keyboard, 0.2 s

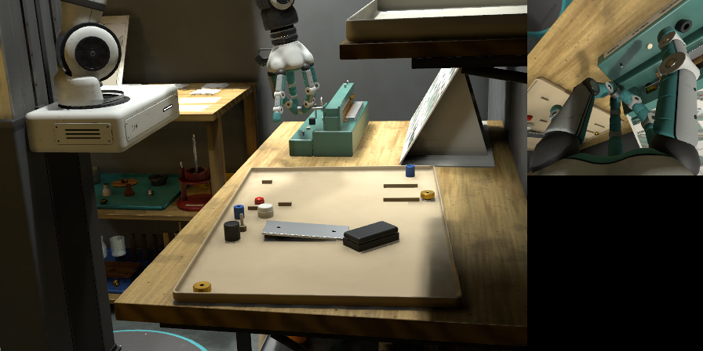R 63 328 1622, 17 98 -4, 96 -18 -22, 8, tips 0 -10 146, 89 -29 145, 9 10 145, -7 11 145, -100 -33 140. Base. Camera 438, -2 29 96, 100 6 0

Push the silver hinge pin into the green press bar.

> d1 r1 w3 x8 thumb 0 1 -2 middle -1 1 0
